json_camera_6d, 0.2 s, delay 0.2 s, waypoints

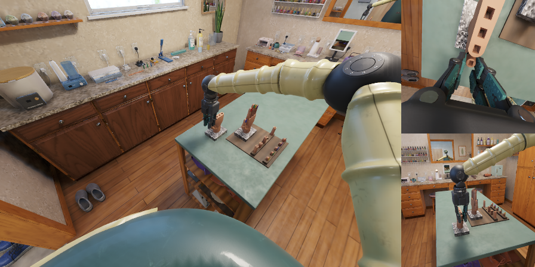R 50 -59 833, 1 70 71, 69 51 -51, 19. Base. Camera 685, 0 -70 -72
{"arm": {"position": [0.050, -0.059, 0.833], "rotation": [0.719, -0.501, 0.481, 0.695, 0.509, -0.508], "gripper": 0.019}, "base": [0.000, 0.000, 0.000]}

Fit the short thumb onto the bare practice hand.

{"arm": {"position": [0.050, -0.054, 0.839], "rotation": [0.727, -0.491, 0.479, 0.686, 0.518, -0.511], "gripper": 0.009}, "base": [0.000, 0.000, 0.000]}
